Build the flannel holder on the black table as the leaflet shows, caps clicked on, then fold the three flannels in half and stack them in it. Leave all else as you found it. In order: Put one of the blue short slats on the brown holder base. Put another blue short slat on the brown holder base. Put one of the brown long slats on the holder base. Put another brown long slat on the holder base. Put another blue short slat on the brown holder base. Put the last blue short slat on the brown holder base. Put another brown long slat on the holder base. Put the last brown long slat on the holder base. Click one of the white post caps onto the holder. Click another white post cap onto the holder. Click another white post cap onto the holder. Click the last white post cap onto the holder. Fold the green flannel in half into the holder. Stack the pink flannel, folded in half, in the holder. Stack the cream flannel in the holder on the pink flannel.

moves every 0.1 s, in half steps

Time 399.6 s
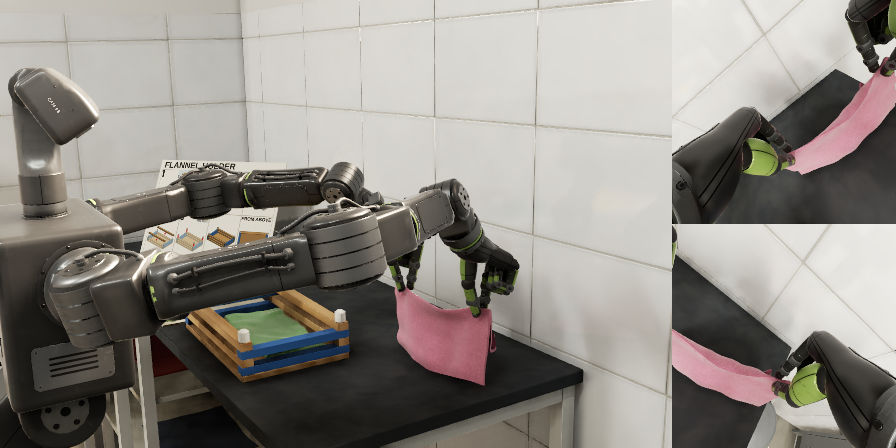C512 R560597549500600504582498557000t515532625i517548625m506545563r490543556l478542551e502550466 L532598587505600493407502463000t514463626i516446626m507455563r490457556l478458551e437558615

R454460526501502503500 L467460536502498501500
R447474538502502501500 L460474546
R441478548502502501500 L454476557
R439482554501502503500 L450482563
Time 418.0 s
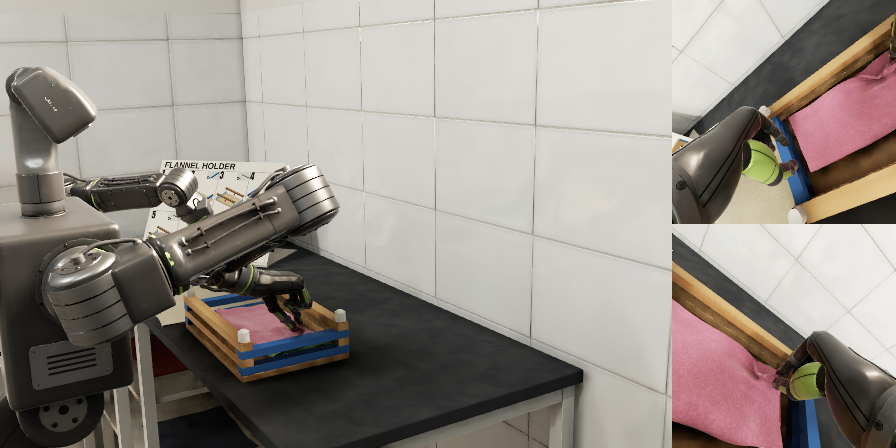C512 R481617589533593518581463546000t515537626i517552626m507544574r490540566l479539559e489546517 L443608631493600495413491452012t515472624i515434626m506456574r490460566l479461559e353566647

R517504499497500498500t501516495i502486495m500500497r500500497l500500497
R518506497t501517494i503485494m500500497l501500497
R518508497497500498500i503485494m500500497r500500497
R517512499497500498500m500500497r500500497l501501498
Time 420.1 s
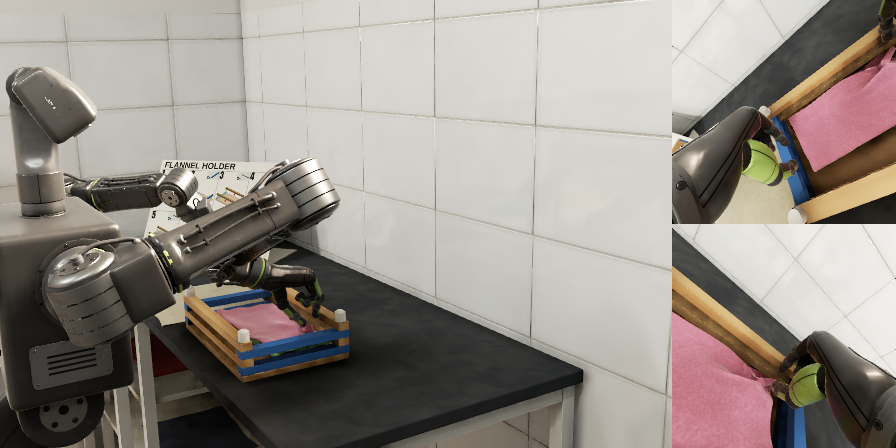C512 R486613589535593512580464548005t515532624i516561625m507543573r490541565l479539559e489544515 L443608631493600495413491452012t515472624i515434626m506456574r490460566l479461559e353566647

R484442495495502520500
R484452495495502523500t500501500
R490476497499500513500
R498494496
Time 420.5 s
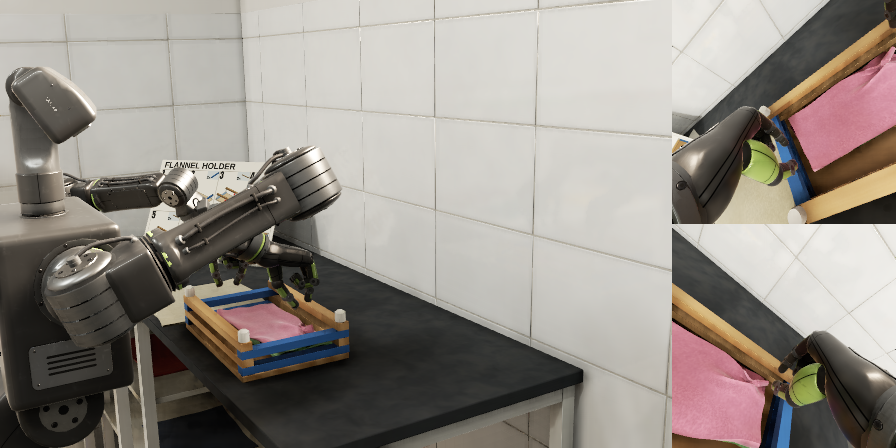C512 R483606588524597510584475548004t515533624i516561625m507543574r490541566l479539559e490539511 L443608631493600496413491451012t515472624i515434626m506456574r490460566l479461559e353566647

hold
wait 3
R501500498
hold
hold
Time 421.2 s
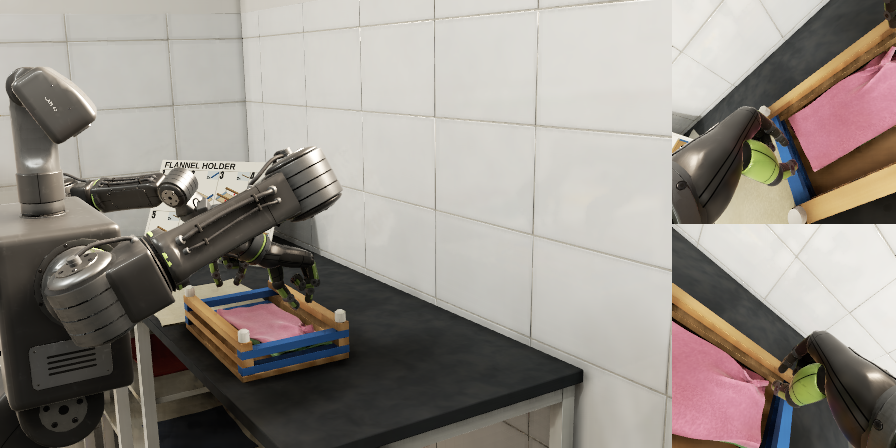C512 R483606588524597510584475548004t515533624i516561625m507543574r490541566l479539559e490539510 L443608631493600495413491451012t515472624i515434626m506456574r490460566l479461559e353566647

hold
R503492499499498506500t499487500i499513500 L513486498501502498500t500510500i500490500
R508486502498498511500t499484500i499516500 L528476500500506496500
R516484505499498513500t500487500 L540472503500506493500
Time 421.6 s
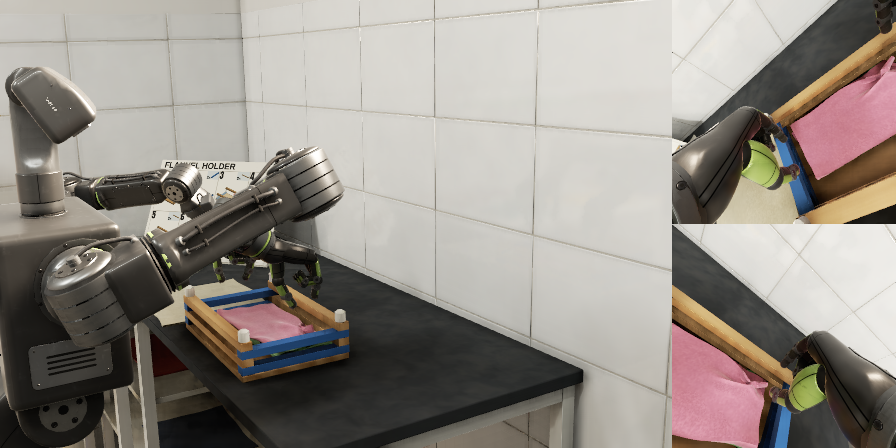C512 R484605589519598509585479549022t515521624i515573625m507543574r490541566l479539559e491539509 L447605632495600496412493454025t515481625i515425626m506456574r490460566l479461559e356566648

R516484508499496513500 L547476503500506493500e533488503
R517484510498496515500 L553482504499506495500
R519486511498496515500t500499500 L558486505499506495500t500501500
R519490511499496513500 L556490504500506493500
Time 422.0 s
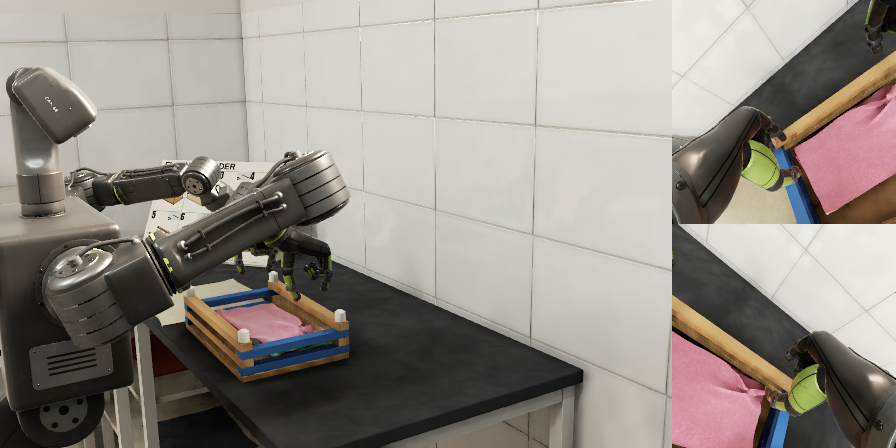C512 R488602592508599507585490552027t515517624i515577625m507543574r490541566l479539559e493540506 L459602633499600495409497458027t515482624i515424626m506456574r490460566l479461559e364564649

R520492510499496513500 L555492503501504491500
R516492508499496513500 L550494502500504493500
R515492507499496513500 L541496501500506493500
L523496500
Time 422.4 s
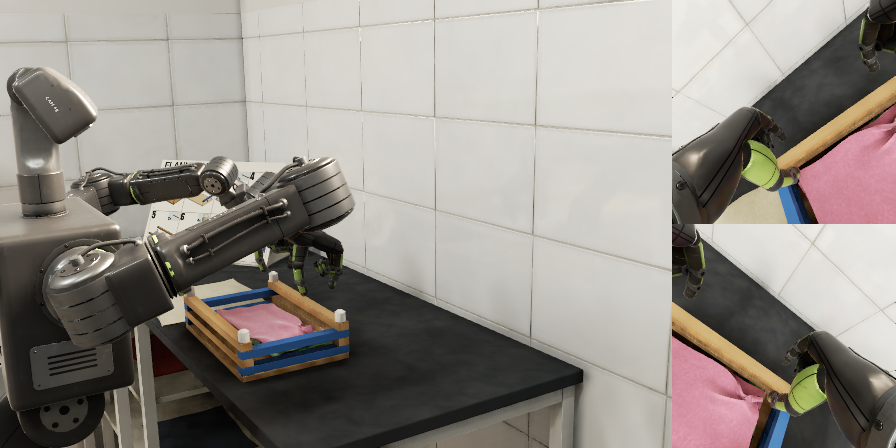C512 R492601594498600506584499554027t515517624i515577625m507543574r490541566l479539559e494542504 L470602634503600494408501461028t515483624i515424626m506456574r490460566l479461559e372564650

hold
R498498496502500501500
hold
hold
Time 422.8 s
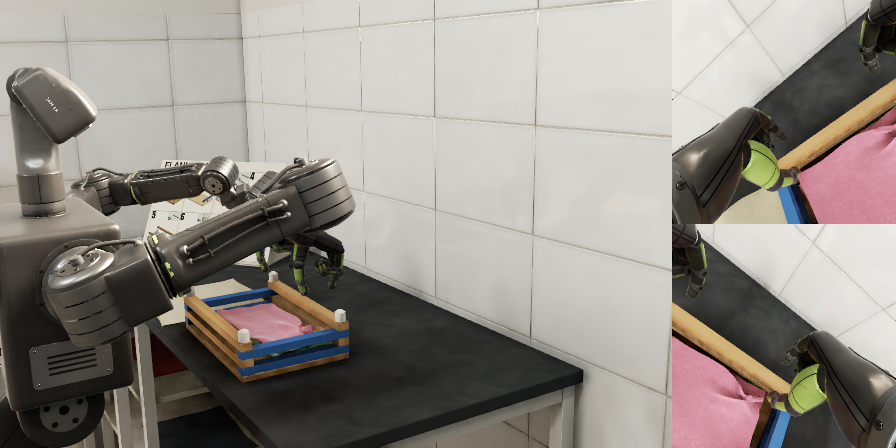C512 R491601594497600506584499554027t515517624i515577625m507543574r490541566l479539559e495542504 L470601634504600495408502461028t515483624i515424626m506456574r490460566l479461559e372564650

hold
B499505500
B496513500
R497496501 B493522500
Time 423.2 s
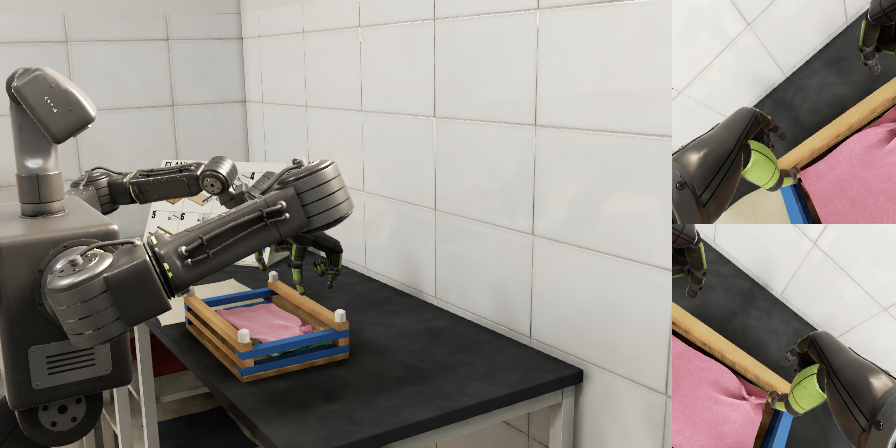C512 R490602596497600507584499554027t515517624i515577625m507543574r490541566l479539559e493542505 L468601636503600495408501461028t515483624i515424626m506456574r490460566l479461559e370564651

B491531500
B489539500
B487545500
B485551500
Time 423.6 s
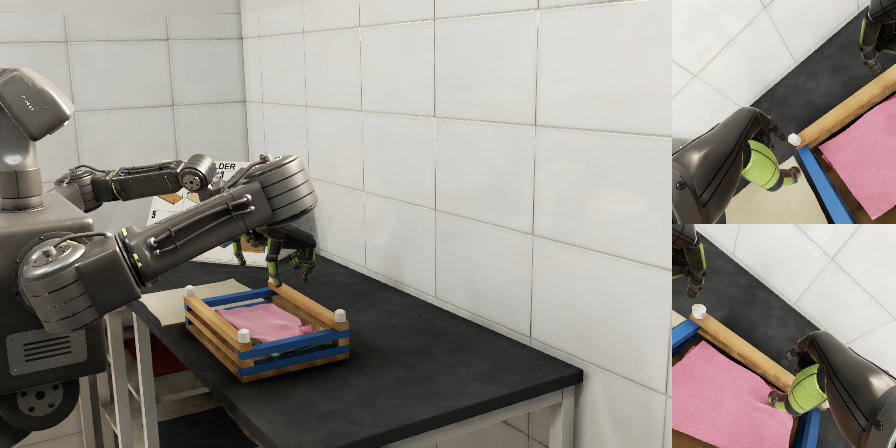C512 R476601609497600507584499554027t515517624i515577625m507543574r490541566l479539559e481542517 L454601650504600495408501461028t515483624i515424626m506456574r490460566l479461559e358564663

B484556500
B483558500
B483559500
R499498497 B483560500
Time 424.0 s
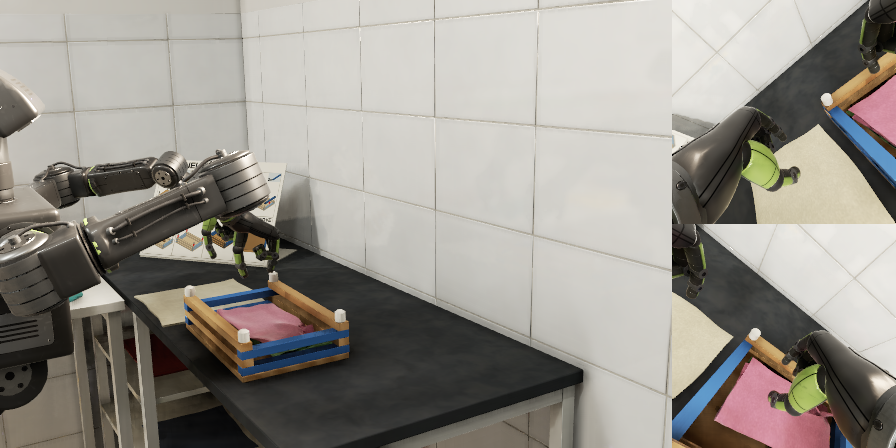C512 R457601628497600506584499554027t515517624i515577625m507543574r490541566l479539559e462542535 L435601669504600495408502461028t515483624i515424626m506456574r490460566l479461559e340564681

B483558500
B484556500
L500496496500500500500 B485552500
B487546501
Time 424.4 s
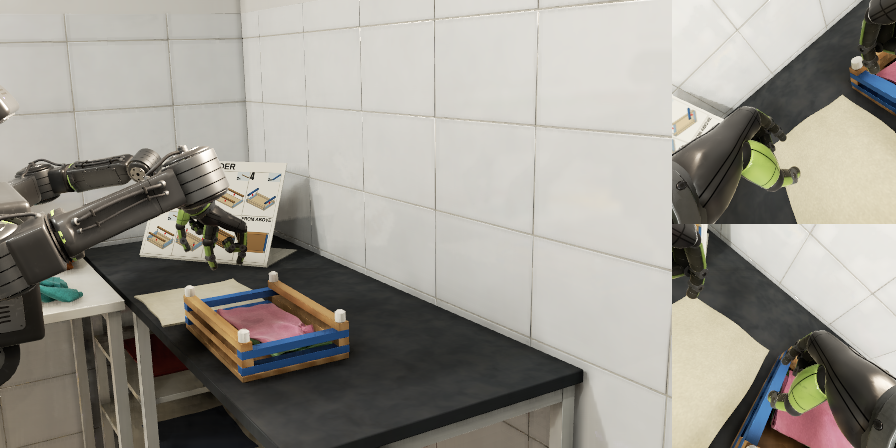C512 R439601646497600506584499554027t515517624i515577625m507543574r490541566l479539559e445542553 L417601686504600494408501461028t515483624i515424626m506456574r490460566l479461559e322564699

B489539501
B491531500
B493523499
B496514500
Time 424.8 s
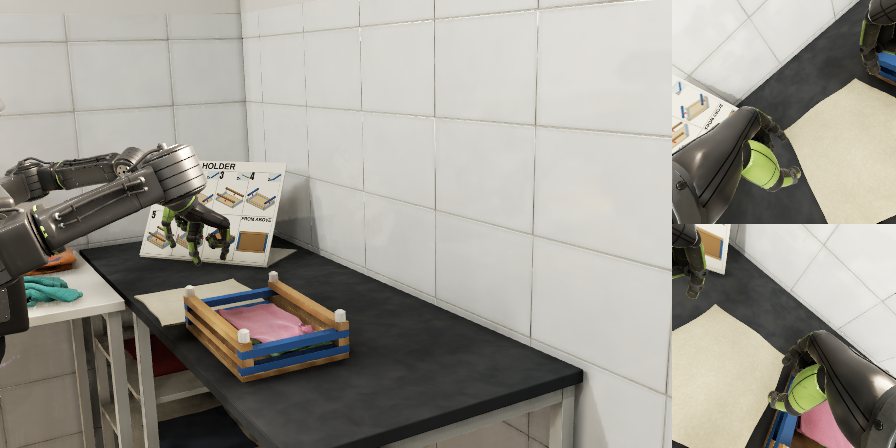C512 R430601655497600506584499554027t515517624i515577625m507543574r490541566l479539559e434542563 L408601695504600494408501461028t515483624i515424626m506456574r490460566l479461559e312564709

hold
hold
hold
hold
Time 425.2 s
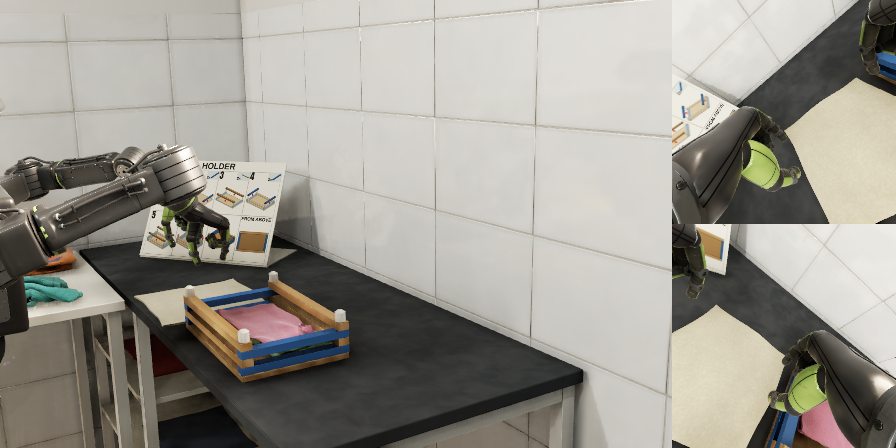C512 R430601654497600507584499554027t515517624i515577625m507543574r490541566l479539559e433542564 L409601695504600495408501461028t515483624i515424626m506456574r490460566l479461559e311564710

hold
hold
hold
hold
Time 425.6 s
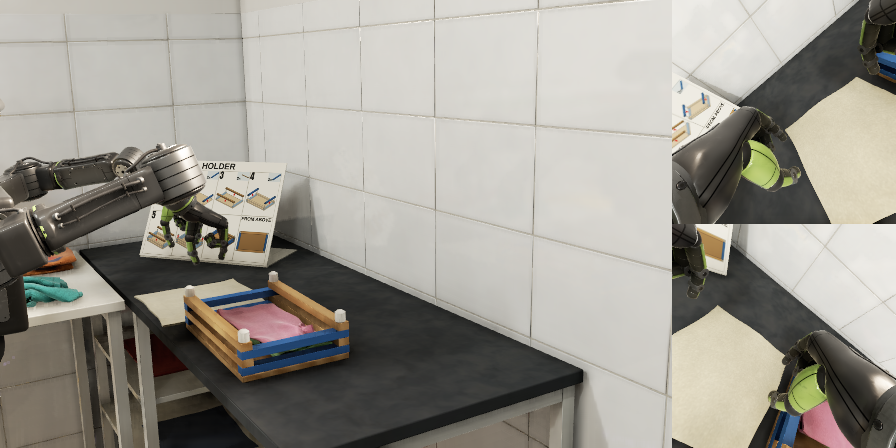C512 R430601655497600506584499554027t515517624i515577625m507543574r490541566l479539559e433542565 L408601696504600494408501461028t515483624i515424626m506456574r490460566l479461559e310564710

R500502496 L499500497
R500520496 L501518498
R501540494 L504540498
R502558492 L505558496
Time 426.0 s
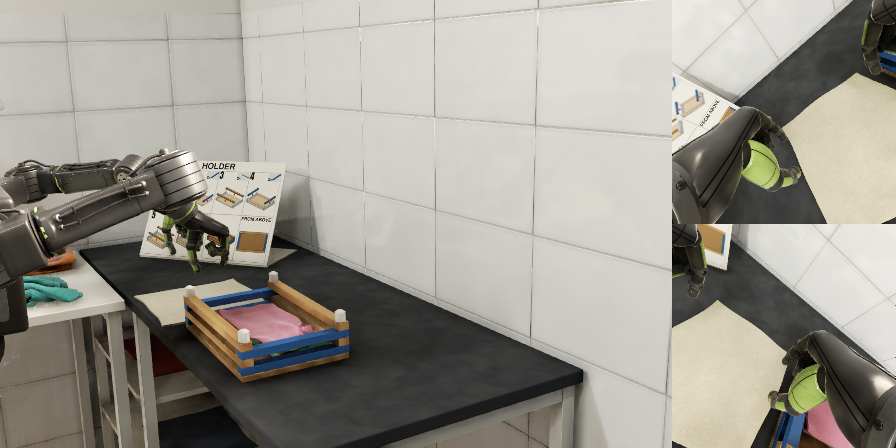C512 R430607654497600506584499554027t515517624i515577625m507543574r490541566l479539559e434544565 L409607695504600494408501461028t515483624i515424626m506456574r490460566l479461559e311566710

R504568489 L505568496500502500500
R504572489501502498500 L503572495
R503570488 L501570494
R499562490 L499560495
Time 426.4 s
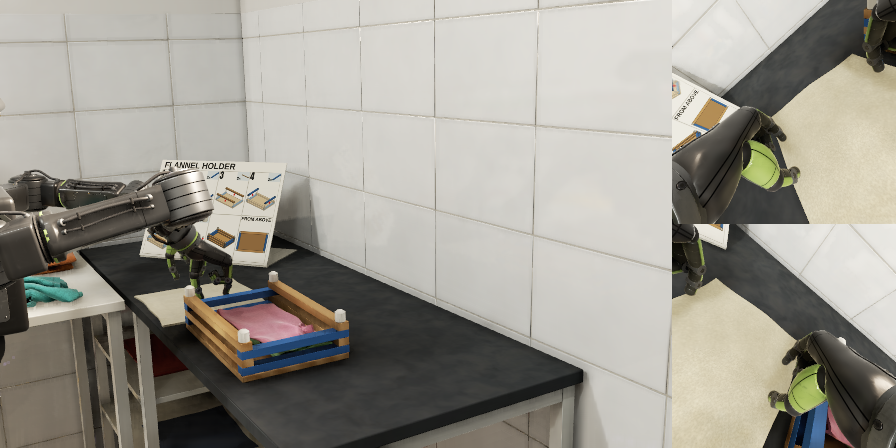C512 R431623653498600507584499554027t515517624i515577625m507543574r490541566l479539559e436552565 L409623695503600494407501462028t515483624i515424626m506456574r490460566l479461559e311571710

R501550491 L498548496
R501534494 L499532497
R502520497 L501520498
R499508497 L499508497
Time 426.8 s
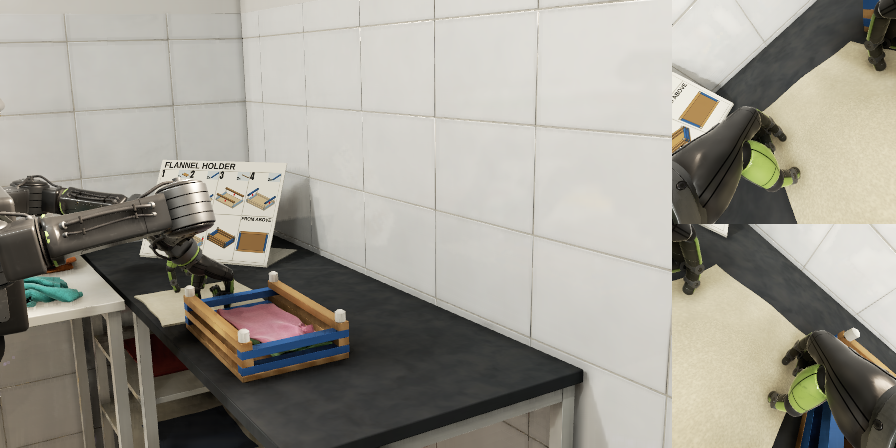C512 R431629652498600507584498554028t515517624i515576625m507543574r490541566l479539559e436557566 L409629695504600494407501462028t515483624i515424626m506456574r490460566l479461559e311574710

Le502492501
hold
hold
Rt500505500i500495500 Lt500495500i500506500
hold
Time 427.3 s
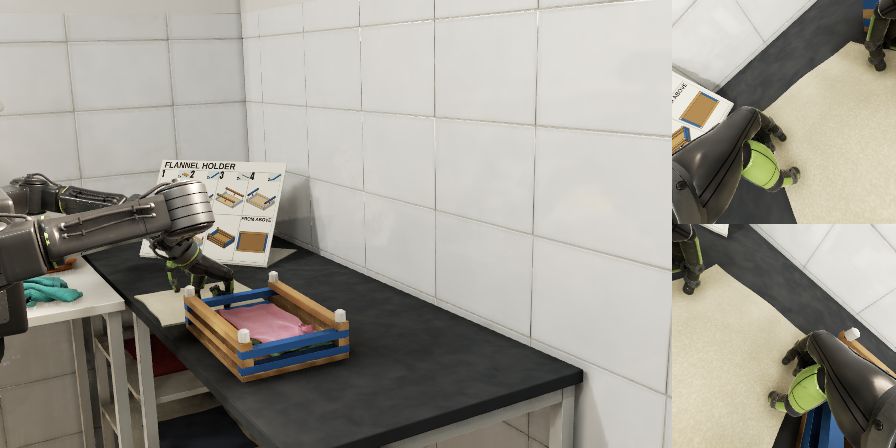C512 R431629652498600507584498554027t515517624i515576625m507543574r490541566l479539559e436558566 L409629695504600494408502462028t515483624i515424626m506456574r490460566l479461559e312573710

Li500507500
Ri500495500 Lt500494500i500508500
Rt501500500i500495500 Li500508500
Ri500495500 Lt501499500i501509499
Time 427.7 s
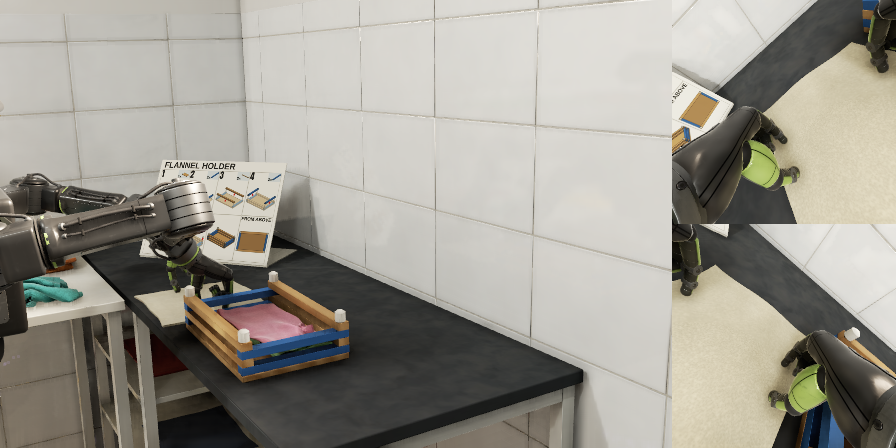C512 R431629652497600507584499554025t515518624i515572626m507543574r490541566l479539559e436558566 L409629695504600494407502462024t514482625i515429627m506456574r490460566l479461559e312573710

Ri500494500 Li501511499
Ri500494500 Li501510499
Rt500501500i500493499 Li501508499
Ri501492499 Li501508499
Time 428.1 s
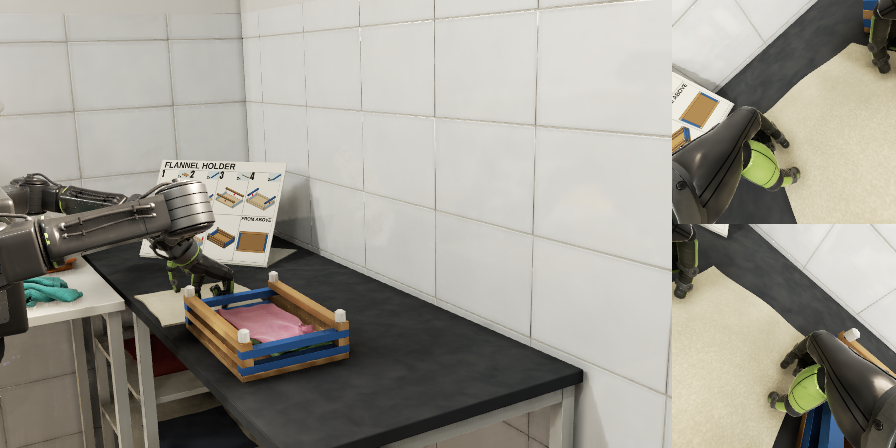C512 R431629652498600507584498554025t515516624i514569626m507543574r490541566l479539559e436557566 L410629695504600494407502462020t515483625i516438626m506456574r490460566l479461559e312573710

Ri501492499
Ri501494500 Li500506500
Ri500494500 Li500506500
Ri501494500 L499502497i501506500
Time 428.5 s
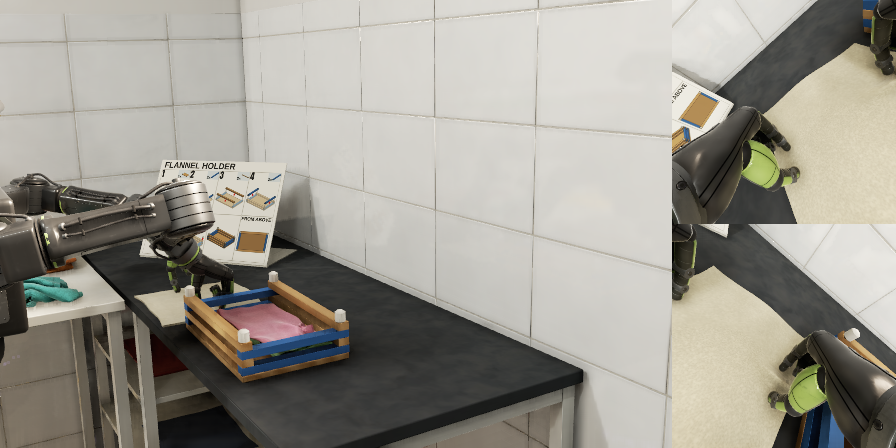C512 R431629652498600507584498554022t515516624i515564626m507543574r490541566l479539559e436557566 L410629695504600494407501462018t515483625i516443626m506456574r490460566l479461559e312573710

Ri501492499 Li501508498
R498504496t501504500i501494499 Li501509498
R498504496t501509499i502490497m500501499r500500499l500500499 Lt501491499m500500499
Rt501514499i502487496m500500497r500500497l501500497 Lt501485498i501507497m500500497r500500498l500499498
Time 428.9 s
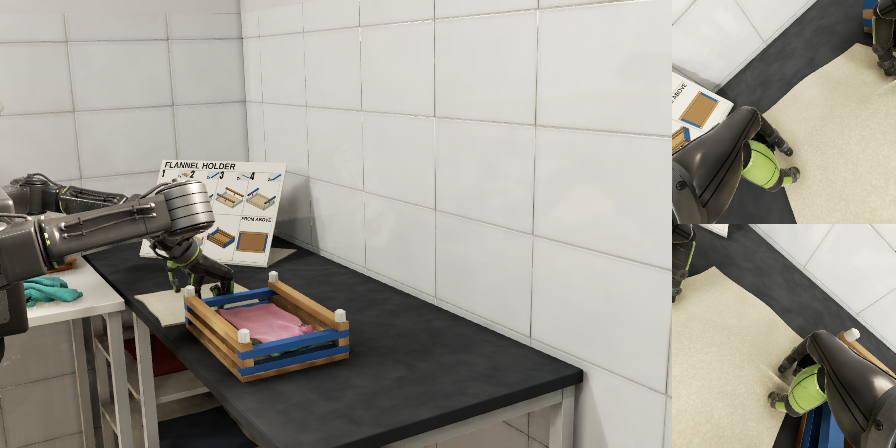C512 R431629652498600507584498554019t515517624i516559626m507543573r490541565l479539559e436557566 L409630695504600494407501462013t515482625i517453624m506456574r490460566l479461559e312573710

Rt501515498i502488496m500500497 Lt502482497i502510496r500500497l501500497
Rm500500497r500500497 Lt501484497m500500497r500500497l501499497
Rt501512498i500496499m500500497r500500497l501500498 Li501504498m500500497r500500497l501499498
Rt501509498i500497499m500500497l500500498 Lt500491498i500504498m500500497r500500497l500500498
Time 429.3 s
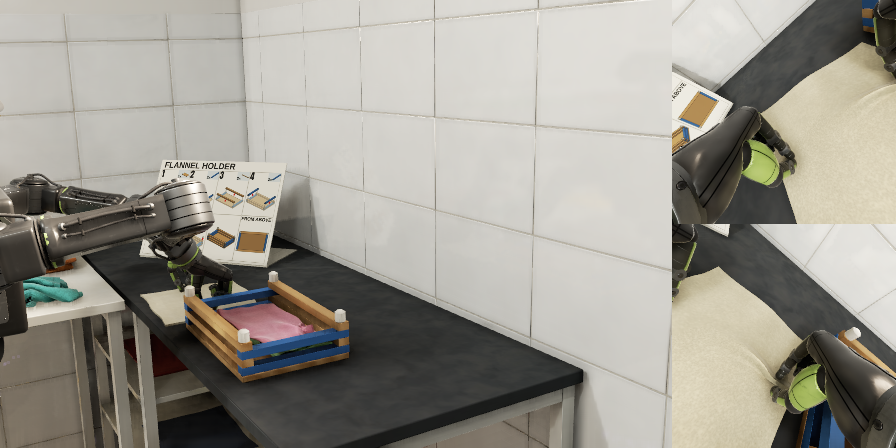C512 R431630652497600507584499554006t515525624i518547622m507543569r490540562l479539556e436558566 L409630694504600494407501462000t516470623i519461621m506456570r490460562l479460556e312573710

Rt501509498m500500497r500500497l500500498 Lm500500497l500500498
Rt501509498i501497499m500500497l500500498 L500498500t501491498m500500497r500500497l500500498
Rm500500497r500501497l500501498 Lm500500497
Rm500500497l500501498 L501494498t500493499i500500499m500500499
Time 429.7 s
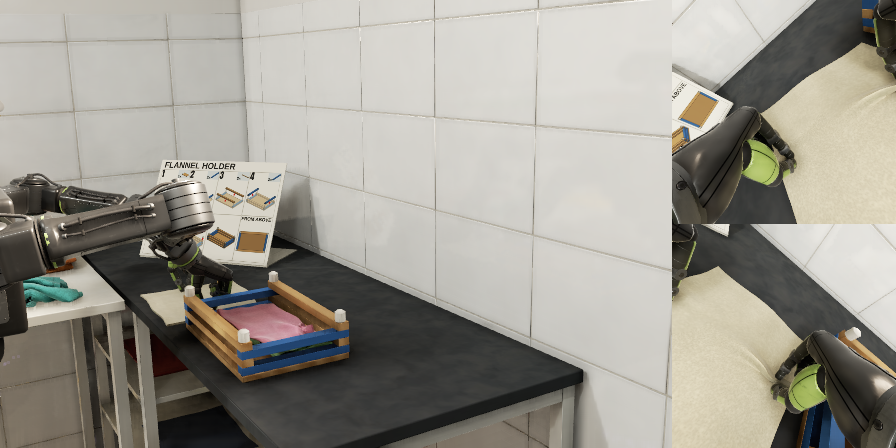C512 R431630652497600507584499554003t515527623i518546622m507543566r490540559l479539553e436558566 L409630695504600494407501462000t515470623i518459622m506456566r490460559l479460553e312573710

Ri500496499m500501498r500501498 L499486497501502503500t500502500i498484504m500500503r500500502l500500502
Rt500509498m500501498r500501498l500501499 L500484496t500512501i497471505m500500506r500499505l500501505
Ri500495499m500501499l500501499 L502488497499500502500t500515501i497467503m500500506
Rt501510498r499501499l500501499 L499496497m500500505r500500504l500500504
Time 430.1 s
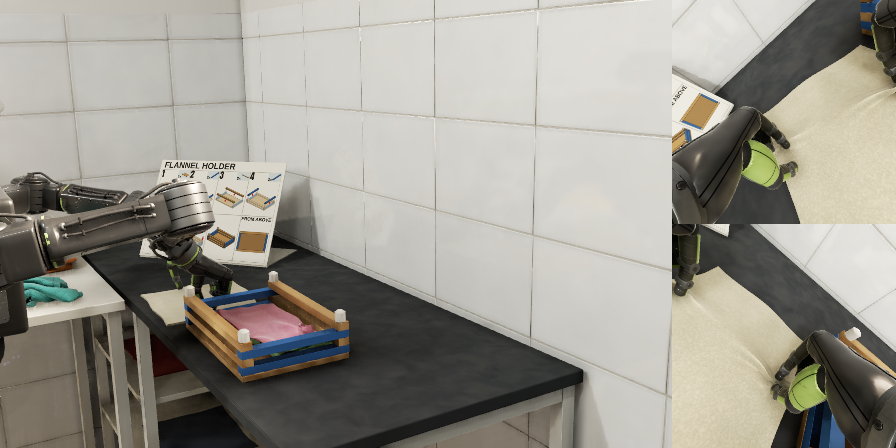C512 R431630652497600507584499554003t515527623i518545623m507544563r490542556l478541552e436558566 L409628694502600494407500463018t515478624i516434626m506456571r490459563l478461557e312572710

Rt501511498i501495499r499502499l500501499 L498504499i499487499m500500502
Rt501512498i501495498 L498510499i499493499m500500502r500500502
Ri501494498r500501500 L501512498i500496499m500500501
Rt501513498 L499510497
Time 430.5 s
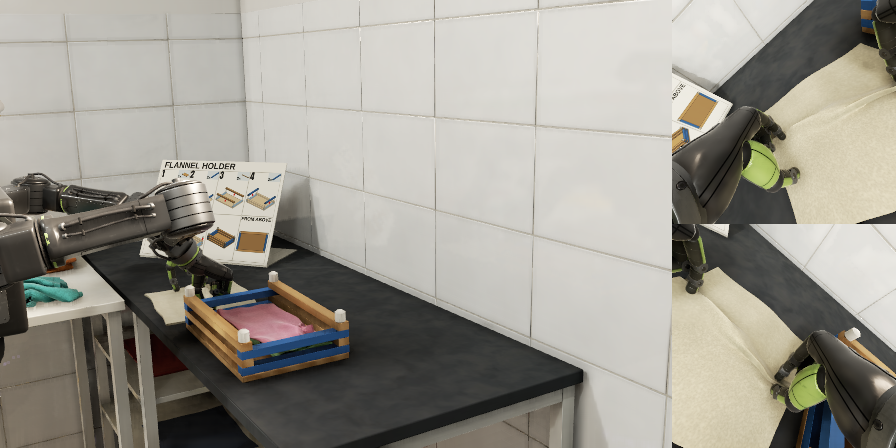C512 R431629652497600507584499554002t515527624i518544623m507545563r490543556l478542551e436558566 L409629694502600494407500463029t515484624i515422625m506456574r490459566l478460559e312573710

Rt501513497 L498508499
Rt501516497i502492497
Li500498501
Ri500492496
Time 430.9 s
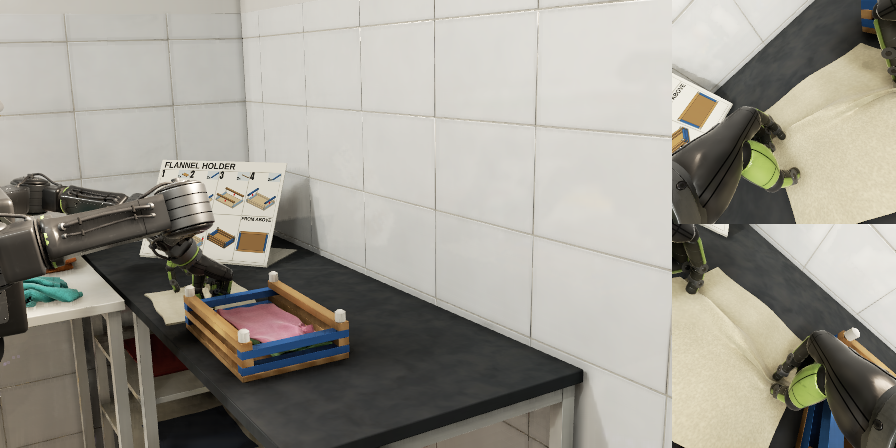C512 R431629652497600507584498554001t516528625i522543623m507545563r490543556l478542551e436557566 L409629694503600494407500463030t515484624i515422624m506456574r490459566l478460559e312573710

Li500499501
Rt501516496 Lt501495500i500503501
Lt500495500i500504500
Rt502515496 Lt500495500i500504500
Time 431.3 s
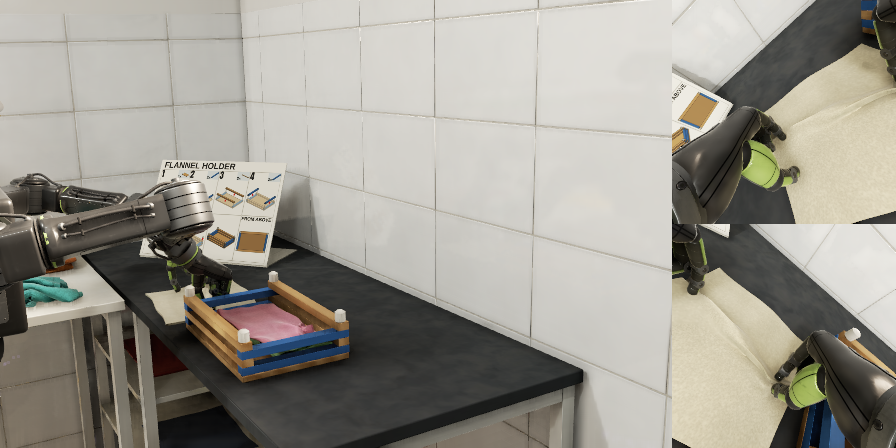C512 R431629652497600507584499554001t514528625i518545624m507545563r490543556l478542551e436558566 L409629694503600494407501463026t515481624i515423625m506456574r490459566l478460559e312573710

Lt500496500i500505500
Lt500496500
Lt500496500i500505500
Lt500496500i500505500
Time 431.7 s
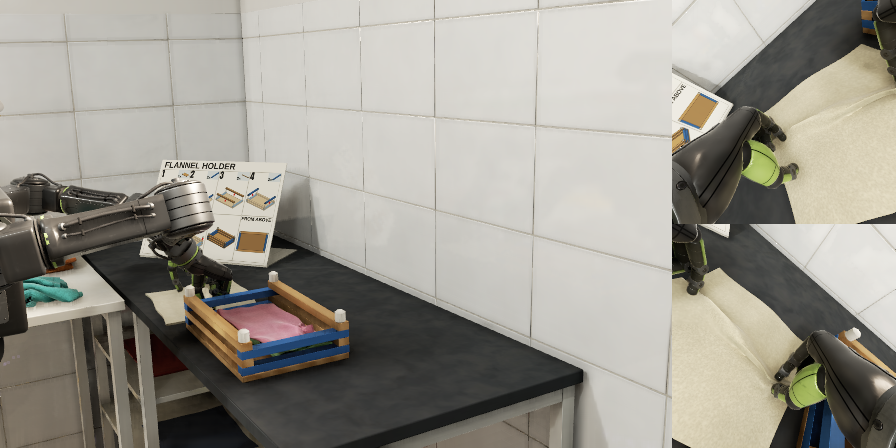C512 R431629652497600507584499554001t514528625i518545623m507545563r490543556l478542551e436558566 L410629694503600494407501463022t515477625i515424626m506456574r490459566l478460559e312573710

Lt500496500i500505500
Lt500495500i500506500
Lt500495500i500501500
Lt500495500
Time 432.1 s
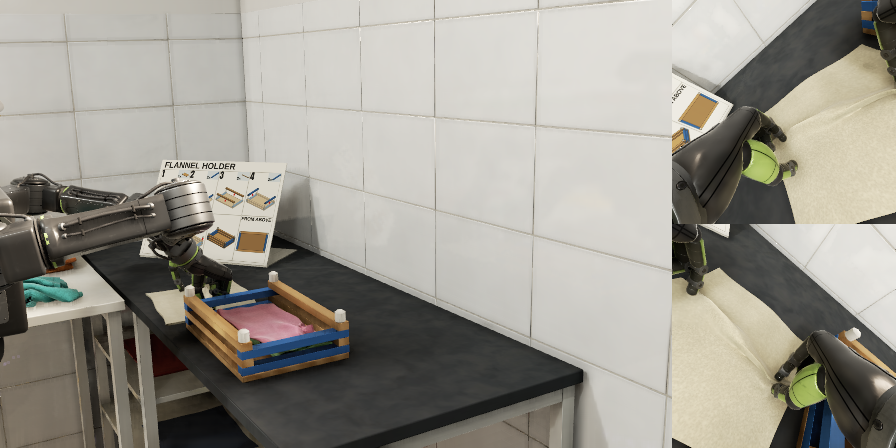C512 R431629652497600507584499554001t514528625i518545623m507545563r490543556l478542551e436558566 L410629694503600494407501463017t515472625i515425626m506456574r490459566l478460559e312573710

Lt500495500
Lt500495500
Lt500495500
Lt500494500
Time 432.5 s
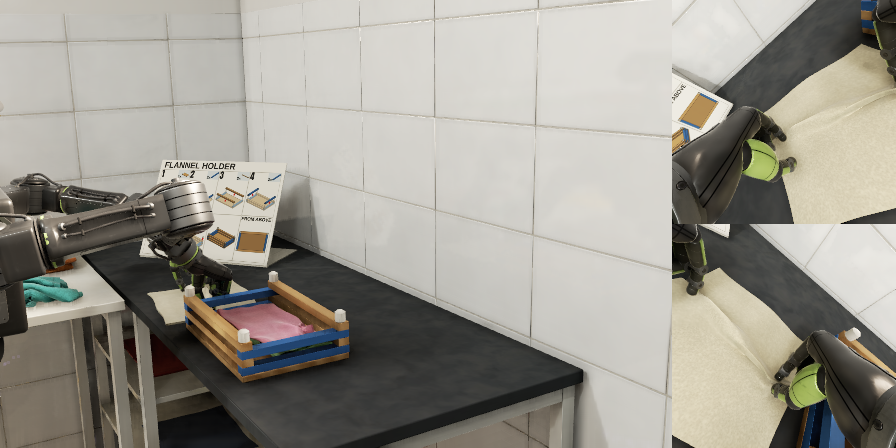C512 R431629652497600507584499554001t514528625i518545624m507545563r490543556l478542551e436558566 L410629694503600494407501463012t515468625i515424626m506456574r490459566l478460559e312573710

L497506498t500494500
Lt500494499
Lt500493499
Lt500494499
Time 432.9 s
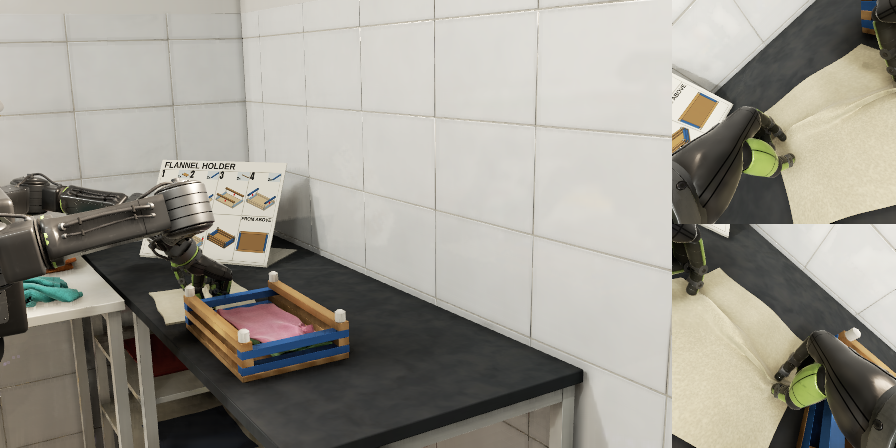C512 R431629652497600507584499554001t514528625i518545623m507545563r490543556l478542551e436558566 L409629694503600494407501463006t515461625i515424626m506456574r490459566l478460559e312573710

hold
Lt500495500
L499506497500500500500
L499504497504500493500
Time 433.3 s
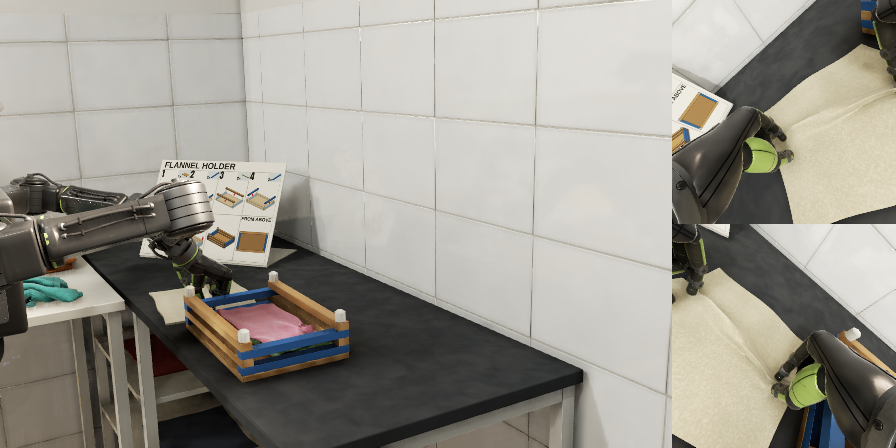C512 R431629652497600507584499554001t514528625i518545623m507545563r490543556l478542551e436558566 L410629694504600494407501463000t515456625i515424626m506456574r490459566l478460559e312573710

L499504497506500490500t500497500
L499502497504500493500t500497498i500506499m500500499
Lt500491497i501512498m500500497r500500497l501500498
Lt500488495i501515497
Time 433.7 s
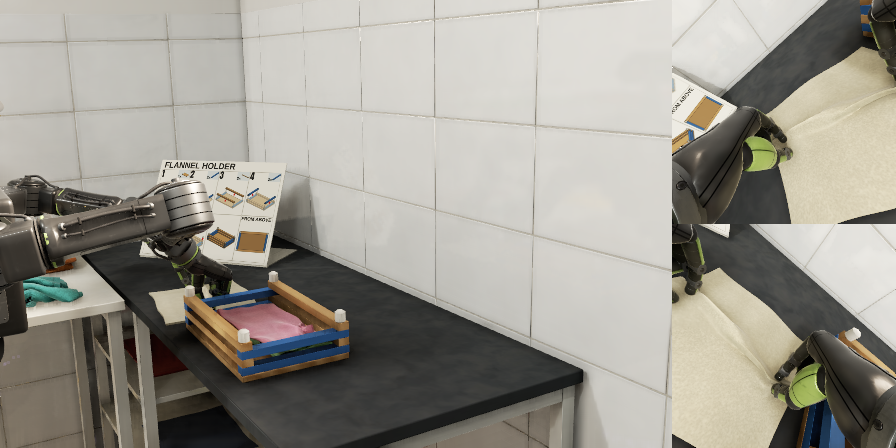C512 R431629652497600507584499554001t514528625i518545623m507545563r490543556l478542551e436558566 L410629694509600497407507463000t516451623i515430625m506456573r490459565l479460559e310574710

Lm500500497l501500497
Li501506499m500500497r500500497
Lm500500497l500500498
Lm500500497r499500497l500500498
